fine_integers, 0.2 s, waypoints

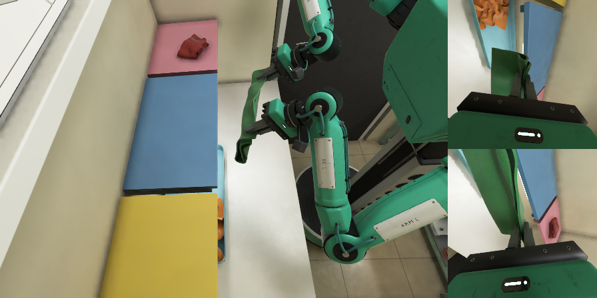R 540 -121 466, 76 -15 -63, 60 -19 78, 7. L 589 87 465, 77 -13 -63, 60 -17 78, 7. Base. Camera 631 468 1027, 6 -50 -86, -100 2 -8
54007,-12094,46568,18810,14315,7486,747,58870,8720,46454,18576,14706,7659,736,0,0,0

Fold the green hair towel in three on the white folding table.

52717,-11799,42728,19624,13881,6812,683,58906,8595,42598,19339,14230,7052,680,-2,5,4
